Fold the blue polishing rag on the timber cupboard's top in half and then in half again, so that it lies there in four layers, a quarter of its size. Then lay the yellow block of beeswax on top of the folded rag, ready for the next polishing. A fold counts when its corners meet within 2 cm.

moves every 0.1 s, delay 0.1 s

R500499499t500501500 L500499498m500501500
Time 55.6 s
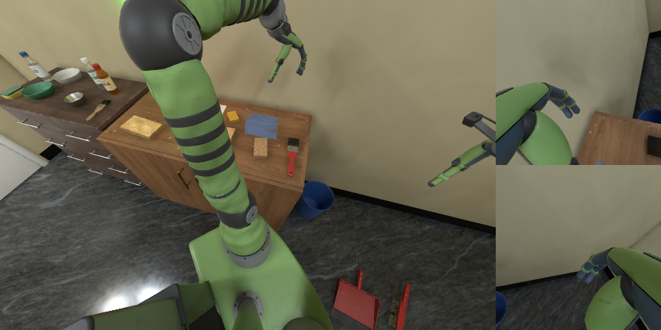C555 R643596317500600500587500549118t515472641i523610644m506610644e591525213 L539580417500600500412500452118t515527641i523390644m506390644e474521323

R496500501500499500500t500506502i500494500m500494500 L498500498500499500500t500495502i500506500m500506500
R491501505500497500500t500511502i500488500m500488500 L496503498500498500500t500489502i500512500m500512500
R481505514500493500500t500511504i500488500m500488500 L492507498500497500500t500489502i500512500m500512500
R470508523500488499500t500512501i500488500m500488500 L489512498499495500500t500492503i500512500m500512500
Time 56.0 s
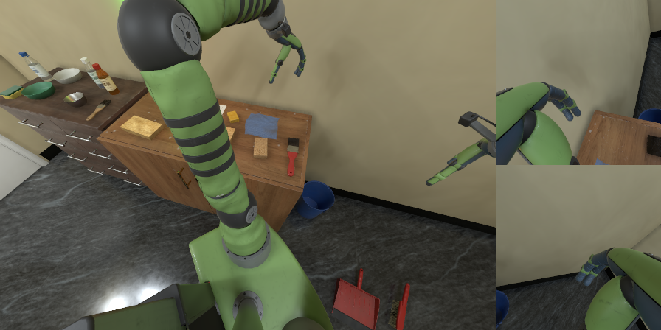C555 R641597318500600500586500551105t515481643i523601644m506602644e591525214 L539581417500600500413500450106t515519643i523399644m506399644e474521322

R461511531500484499500t500509500i500488500m500488500 L486516498499493500500t500490500i500512500m500512500
R456512535500483499500t500505498i500488500m500488500 L484518497499491501500t500492499i500512500m500512500
R455512536500482500500t500504499i500488500m500488500 L483519497499491501500i500512500m500512500
R454513537500482500500t500506501i500488500m500488500 L483519497499491501500t500495500i500512500m500512500
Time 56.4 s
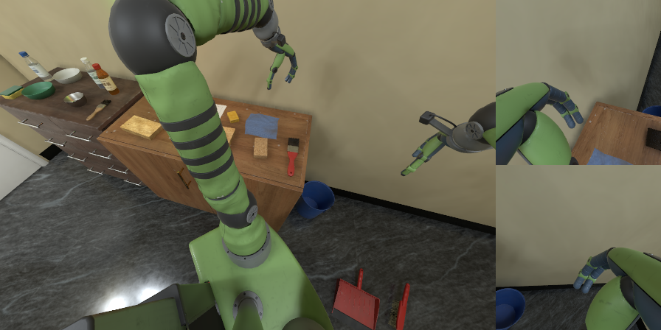C555 R627601330501600499575500567080t515491644i523586644m506587644e590526219 L533587416499600498418498442080t515508644i523414644m506414644e472521320

R454513536500481499500t500508499i500488500m500488500 L483519497499491500500t500492499i500512500m500512500
R454513536500482499500t500508499i500488500m500488500 L483519496499491500500t500491500i500512500m500512500
R453512536500482499500t500506500i500488500m500488500 L483519496499491500500t500493501i500512500m500512500
R454512537500482500500t500510501i500489500m500489500 L483520497499491501500t500490501i500511500m500511500
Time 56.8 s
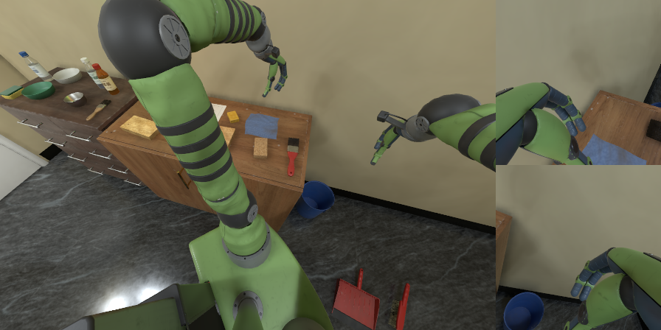C555 R610606344503600499557500582058t515497644i523570644m506571644e589528228 L527595416500600497426497433058t515502645i523430644m506429644e471521317

R454513537500481500500t500512502i500495500m500495500 L483520497499491501500t500490501i500505500m500505500
R454513536500481500500t500512501i500497500m500496500 L483519497499491501500t500489501i500503500m500503500
R454512536500482499500t500512501 L483519497500491500500t500488501
R454512536500482499500t500503500m500499500 L483519497500491500500t500488501
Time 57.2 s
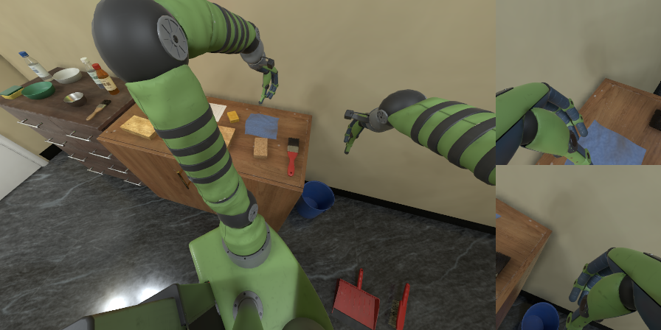C555 R593611358503600499535500594036t515511646i523562644m506562644e589533239 L521603415499600495434496425038t515490646i523438644m506437644e471520315

R454513537500482500500t500509501i499493498m500496499 L483519496499491501500t500496501i500504499m500503499
R454513537500482500500t500502500i500499500m500500499e500526536 L483519497499491501500t500486501i499511497m500506498
R455513537501482500500t500504500i500501500m500501500e498529537 L483520497499491501500t500498500i500499500m501500500
R455512536501482500500t500506500i500498499m500499499 L483520497499492500500t500493500i499502499m500501500
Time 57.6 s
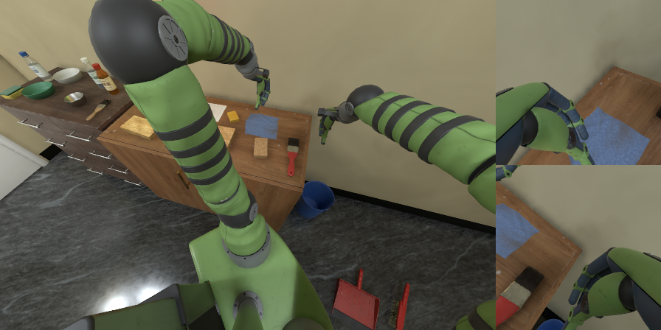C555 R575616372505600498512501599026t515518647i523559643m506560643e587542253 L515611414499600494443494418019t515477648i523445642m506442642e471520314

R454513536500481500500t500515501i499491497m500495499 L483520497499491500500t500504499i501494502m500497501
R454512536500481499500t500502500i500499500m500499500 L483519497499491500500
R454513536500482499500t500495499i501505502m500503501 L483519497499491501500
R454513537501482499500i501507502 L483519497499491501500i500499500
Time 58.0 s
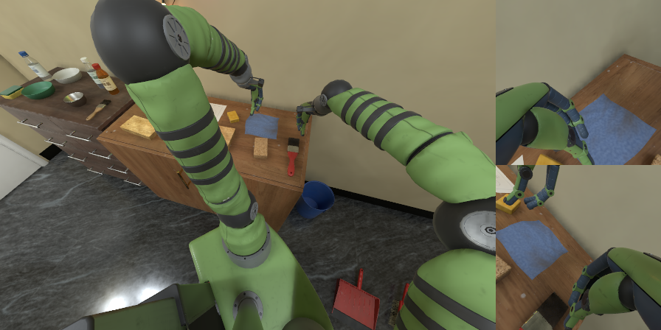C555 R558621386506600499488501599016t515526647i522556642m506559643e584554267 L509618413500600492453493412025t515479647i523439644m506439643e471520313

R456512535500483500500 L484518497499492501500
R460511532500484500500 L485517497499492501500
R470508523500488500500 L489512497499494500500
R481505513501493500500 L493507498
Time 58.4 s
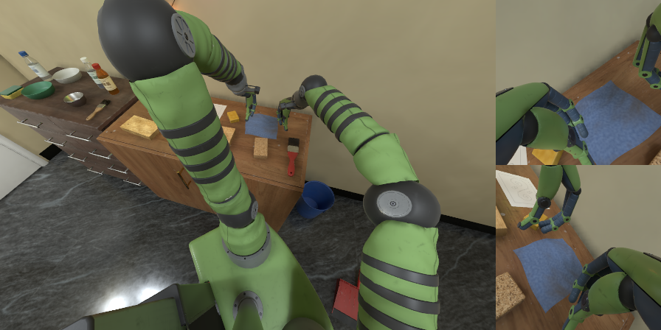C555 R542626399506600500467502594025t515521647i523561644m506562643e573571282 L503625412500600490463491408026t515479647i523439644m506439643e473520314

R491502506501496500500 L496503498500498500500
R495501503 L498501498
R496500502
R497499500501499500500 L499500499
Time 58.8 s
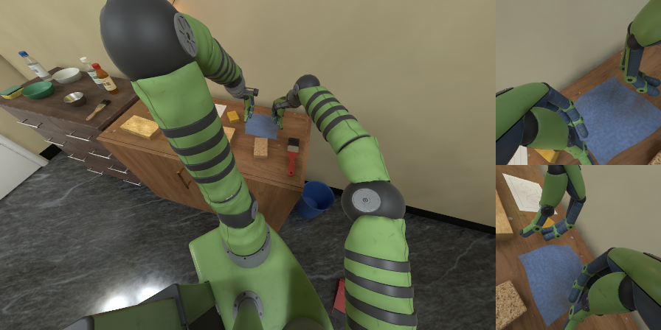C555 R539627402506600500462502593025t515521647i523561644m506562643e566578286 L502627412500600490465491407026t515479647i523439644m506439643e473520315

hold
hold
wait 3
R500498498 L500498498
R500497497 L500497497
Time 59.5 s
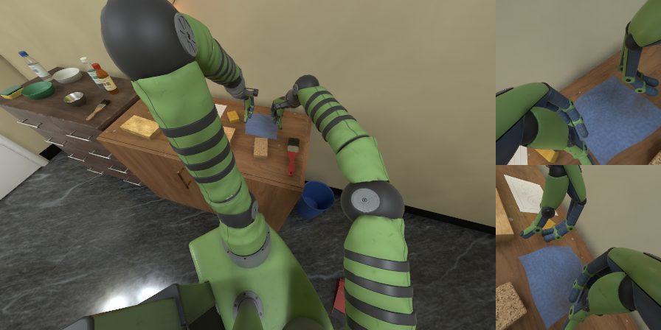C555 R538627402506600501461501592025t515521647i523561644m506562643e566578286 L502627412500600490465491407026t515479647i523439644m506439643e473520315

hold
R499498498
L499499499
hold
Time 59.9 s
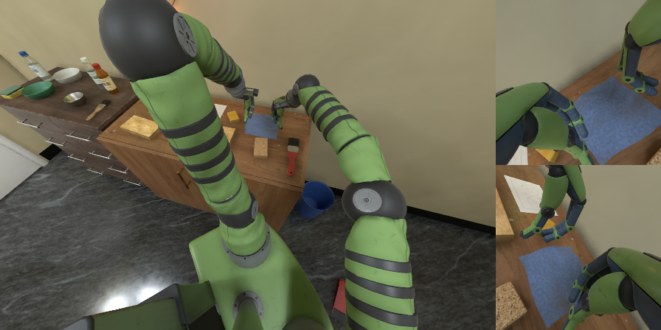C555 R538627402506600501461501592025t515521647i523561644m506562643e567577286 L502627412500600490465491407026t515479647i523439644m506439643e473520314

hold
R499505499499500500500 L501505499
R499514500498500500500 L502514498
R497525501497499499500 L503525497500499500500
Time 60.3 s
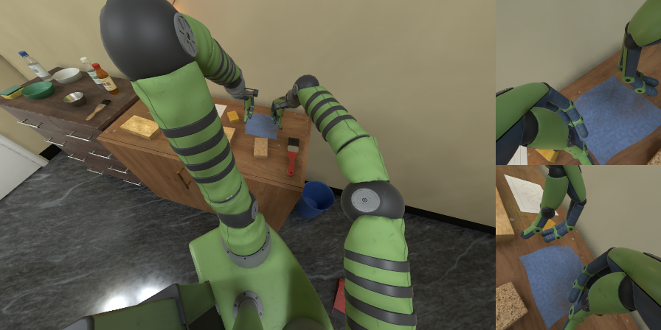C555 R538628402506600500461502592025t515521647i523561644m506562643e566578286 L502628412500600490465491407026t515479647i523439644m506439643e473520315

R497532501497499499500 L503531498
R497531501497499499500 L503531498
R498525500498499500500 L502525498500499500500
R498518500498499500500 L501518497
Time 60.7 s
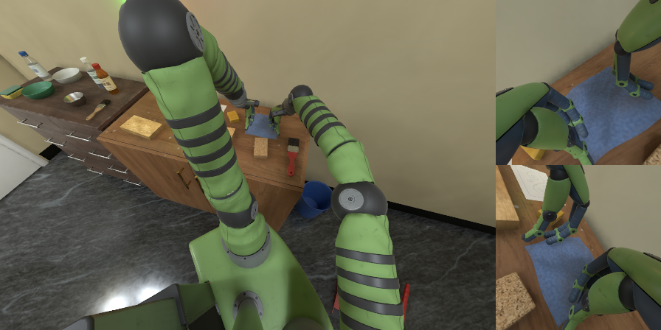C555 R537639403507600496460506592025t515521647i523561644m506562643e564584289 L503639411500599490466491406026t515480647i523439644m506439643e475521321

R499514499498500500500 L500514498
R499513499 L500512499
R499512499499500500500 L500511499
R500507499499500500500 L500507498
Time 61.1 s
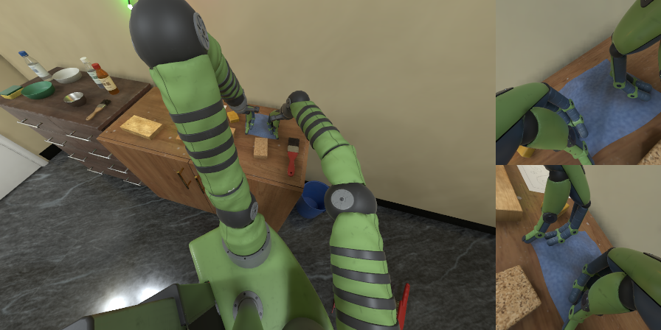C555 R537645403507600494460508591025t515521647i523561644m506562643e562589290 L503645411500599490467490406026t515480647i523439644m506439643e475522326

R500503498
hold
Li500499500
hold
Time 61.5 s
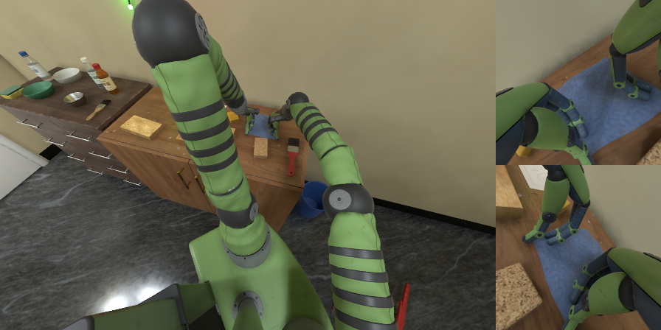C555 R537647403507600493460509591025t515521647i523561643m506562643e562590291 L503647411501600490467491406026t515480647i523439643m506439643e476522327

Rt500501500
R499501498t500505500i500496501m500496501 L500500498501500500500t500495500i500504501m500504501
R498501498502500500500 L500501498502500500500
Rt499505500i500496500m500495500 L500501498502500499500i500504500m500504500
R498501498t499505500i500495500m500494500 Lt500496500i500505500m500505500
R498501499i500495500m500494499 L501500498t500496500i500505500m500505500
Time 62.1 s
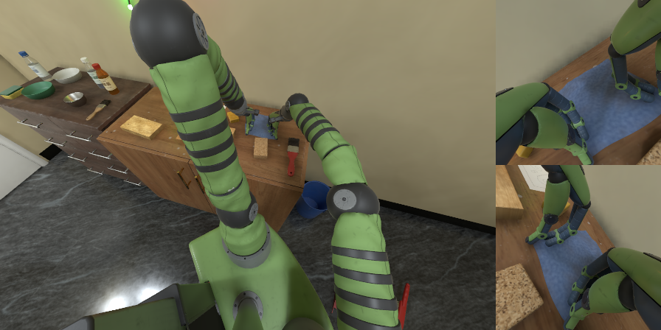C555 R536647403507600495460507591015t515526647i523556644m506557644e563588290 L503647411501600493467493406017t515475647i523444644m506444643e475522327

Rt500504499i500496500m500494499 L501500498i500505500m500504500
R498500499t501504499i500495500m500494499 Lt500496499i500505500m500505500
R498500499t501505499i500496500m500495500 Lt500496499i500505500m500505500
R497500499t500505499i500495500m500496500 Lt500495499i500505500
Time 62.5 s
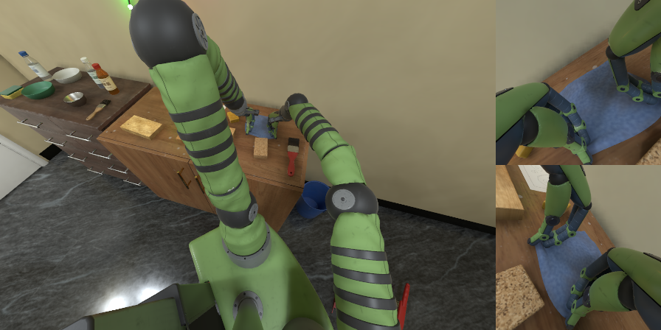C555 R536647403507600495460507591002t515532646i523549644m506549643e563589290 L503647411501600492467493406006t515471646i523451644m506451643e475522327

Rt500505499i500495500m500496500 Lt500495499i500505500m500505500
R498500499t500505499i500495500m500495500 L501500498t500495499i500505500m500504500
Rt500505499i500495500m500495500 Lt499500500i500505500m500505500
R499494497i499495500m500495500 L500494496t500499500i499502499m500501500
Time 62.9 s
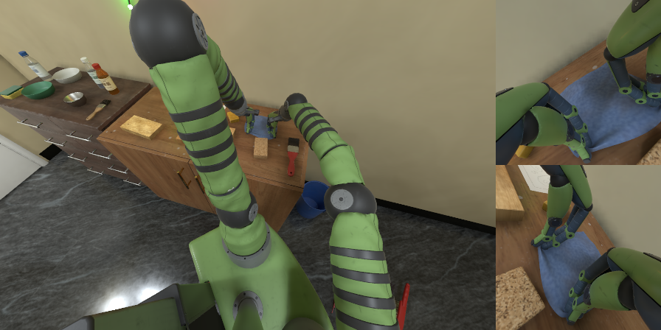C555 R535647403507600495460507591000t515536645i524545644m506544644e562589291 L503647411501600493467493406000t515468646i524455644m506455644e475522327

R498485493t500505499 L499484492t500494500i498503498m500502499
R497476486500500501500t500503500i498496498m500498499 L497476485t500489499i498505497m500502498
R495472477500500502500t500507499i498493496m500496497e524468486 L495473477t501487499i498506497m500503498
R495477472499500503500t501512499i497491496m500495497e527467483 L495477472
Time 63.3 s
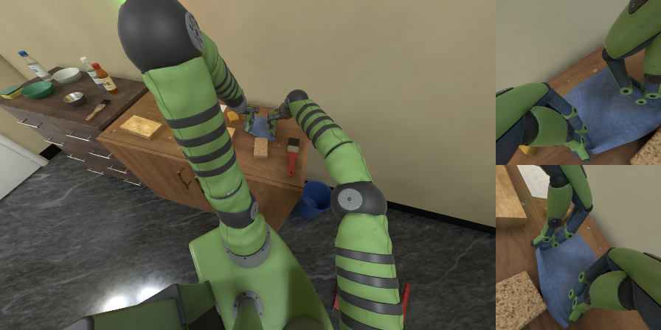C555 R534641400506600495460507591000t515536646i524544645m506543645e564585289 L503641408501600492467493406000t515468646i523456644m506455644e474521322

R495483472499500503500i498492496 L495483473
R496490479 L496490479
R497495488t500502500i499500499m499501499 L497495489
Ri499501499
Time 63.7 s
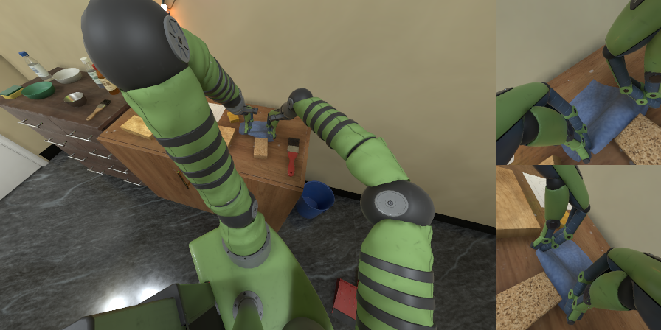C555 R533636392503600494460507591000t515537646i524543644m507543644e573573283 L501636400501600493467494406000t515468646i523456644m506455644e472519309

Rt500503500i499500499
R500499499t500505499i499497498m500499499
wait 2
Rt500502500i499497499m500499499
Rt500501499i499498499
Rt500501500
hold
Ri500497499m500499500
Rt500503500
hold
Rt500502499
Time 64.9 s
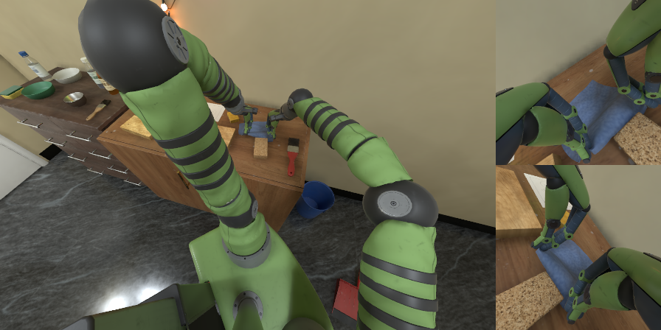C555 R533636391503600494460507591000t515538645i524546645m506546644e574572282 L501636399501600492467493406000t515468646i523456644m506455644e472519308

hold
hold
Rt500500499i499498499
hold
Ri499498499
hold
hold
Rm500499499
hold
hold
Rt499499500
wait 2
Rt500501499
Rt500502499
Rt500501499
Rt499499500m499499500
hold
R500497503500497500500t499497500i500501500m500502500
R501495508500494500500t500490500i501508500m500509500
R501494513499491500500t500484501i501514500m500512500
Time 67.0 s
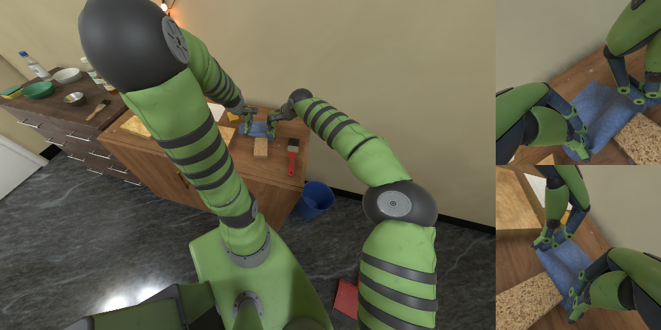C555 R533636392503600494459507591000t515537645i524547645m505546644e573573283 L501636399501600492467493406000t515468646i523456644m506455644e472519308

R501493515499489499500t500483501i500513500m500513500
R501493515499488499500t500489500i499508500
R501494512499490499500
R501497506500493499500
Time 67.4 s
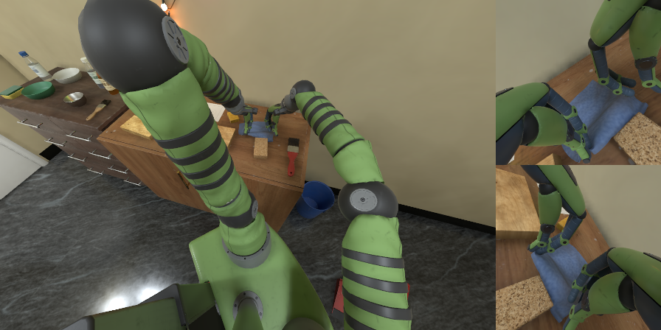C555 R533633397504600493447508585025t515521647i524561645m505561644e565583289 L501636399501600492467493406000t515468646i523456644m506455644e472519308

Rt500499500i499500499m501500499e470522507
R502498499500499500500 Le503499501
Re490508502
R500498498500500500500
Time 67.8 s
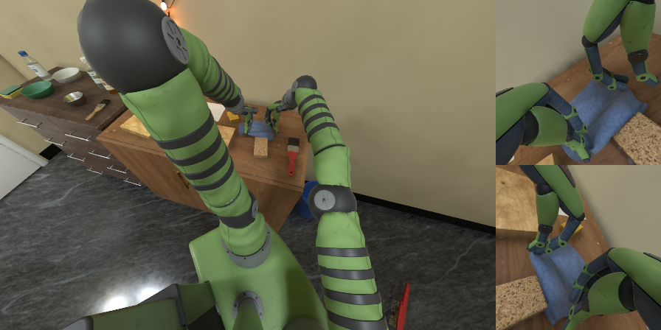C555 R534632399505600493442509581026t515521647i523562644m506561643e552592292 L501635399501600492467493406000t515468646i523456644m506455644e473519308

hold
hold
hold
R497507499500503500500
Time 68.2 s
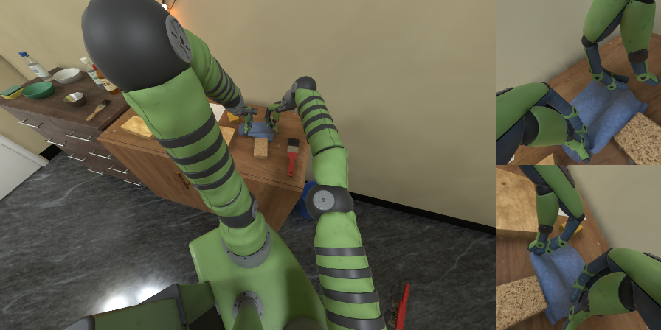C555 R534633399505600492442509581026t515521647i523562644m506561643e553593292 L501636399501600492467493406000t515468646i523456644m506455644e473519308

R495515498500506500500
R495521497500508500500
R495521496501508500500
R495521497501507500500
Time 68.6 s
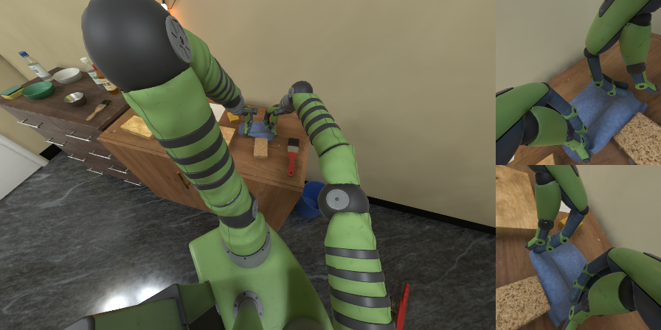C555 R532638399505600492447510584026t515521647i523562644m506562643e560589291 L501636399501600492467493406000t515468646i523456644m506455644e473519308

R497517497
R499515498
R500512498
R499510497
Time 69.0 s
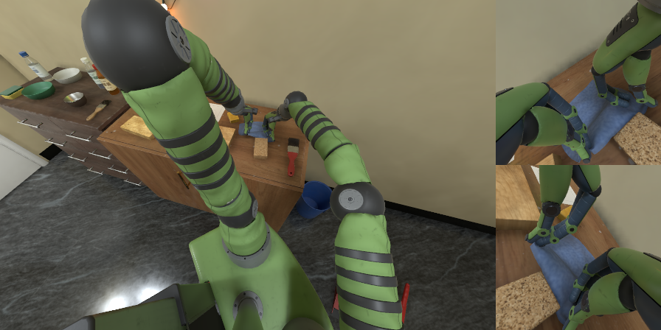C555 R531645399505600492453509588026t515520647i523562644m506562643e565586290 L501636399501600492467493406000t515468646i523456644m506455644e473519308

hold
R500502498
Ri500500501
hold
hold
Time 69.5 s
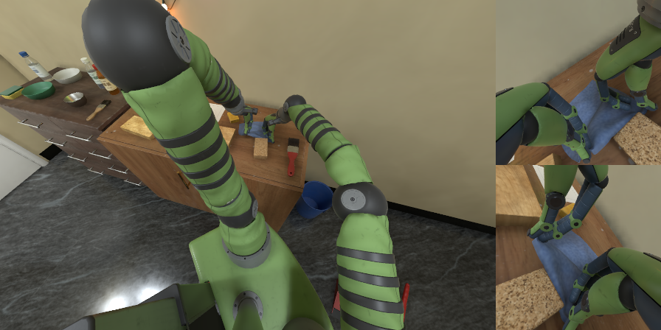C555 R531647399504600493452508588025t515520647i523560643m506561643e566587290 L501636399501600492467493406000t515468646i523456644m506455644e473519308

R499502497499500500500t500505500i500497501m500496501
R499502496i500496501
R499502496t500505500i500496500m500495500
R499502496499500499500t500505500i500496500m500495500
Rt500505500i500496500m500495500
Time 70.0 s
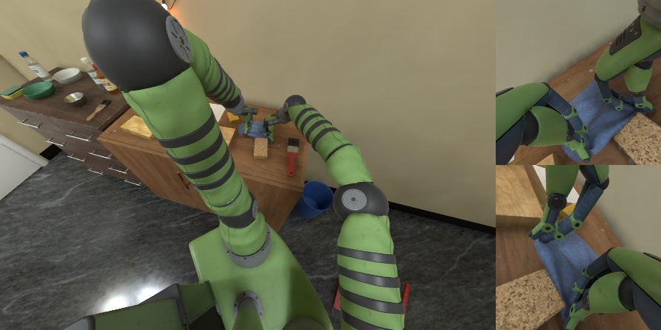C555 R531647398504600492452509588015t515525647i523555643m506556644e566586289 L501636399501600492467493406000t515468646i523456644m506455644e473519308

R499501498m500495500
R499501498t500504500i501497501m500495500
Rt500504499i501497500m500495500
R499501498i500496500m500495500
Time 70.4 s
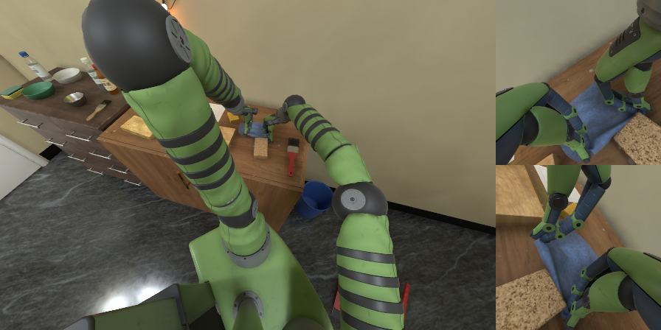C555 R530647398505600492453509588005t515530647i523550643m506550644e566586289 L501636399501600492467493406000t515468646i523456644m506455644e473519308

Rt500504500i500496501m500494500
R499501498t499500500i500496501m500499500
Rt500499500i500496500
Rt500501500i500497500m500499500
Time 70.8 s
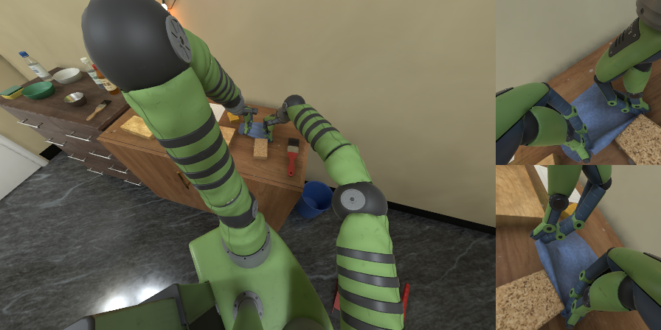C555 R530647398505600492453509588000t515531646i523545644m506546644e566586289 L501636399501600492467493406000t515468646i523456644m506455644e473519308

R500500498t500505500i499499499m500496499
R501493496501499501500t501509500i499497498e507498498
R503485493502498501500t501512499i498495497m500496498e515491494
R505477490503498501500e519483490
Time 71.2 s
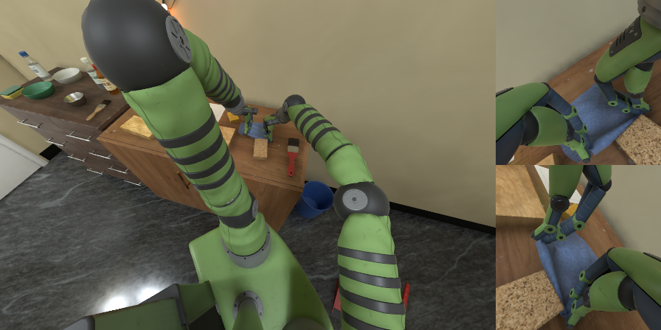C555 R530646397504600492452509587000t515532646i523544644m506545644e566586289 L501636399501600492467493406000t515468646i523456644m506455644e473519308

R505475488503500501500
R503478486501504501500
R502482485499507500500
R500489489499506500500
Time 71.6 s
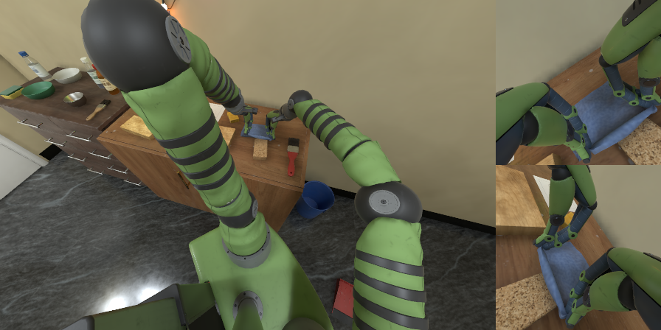C555 R532638393503600495454506588000t515532646i523544644m507545644e573578285 L501636399501600492467493406000t515468646i523456644m506455644e473519308

hold
hold
R500499498
hold
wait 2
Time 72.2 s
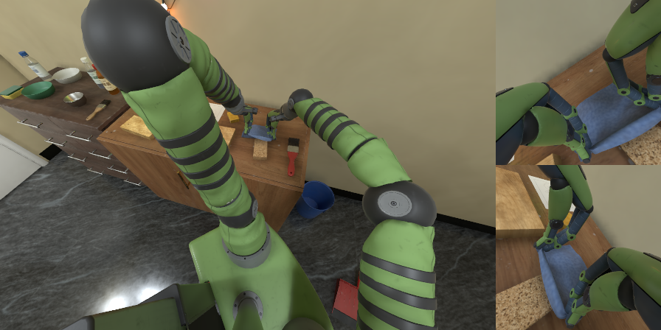C555 R532636391503600494457507590000t515532646i523545644m507545644e574573283 L501636399501600492467493406000t515468646i523456644m506455644e473519308

R503497508 L502497505500498500500
R506496517501500500500 L504496511500497500500
R507499525504500500500 L505498519500497500500
R507502527507500500500 L505502524500498500500
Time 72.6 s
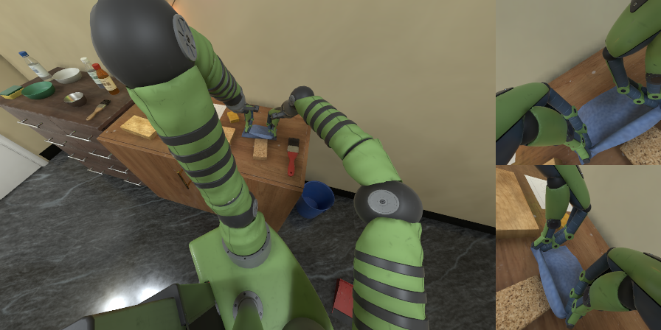C555 R533635396503600494457506590000t515532646i523545644m507545644e572576285 L502635402501600492469493405000t515468646i523456644m506455644e474519310

R507507526510500500500 L505507527
R506511525512500500500 L504512527501499500500
R505514521511500501500 L504514523
R504514517509500501500 L502514518502500500500
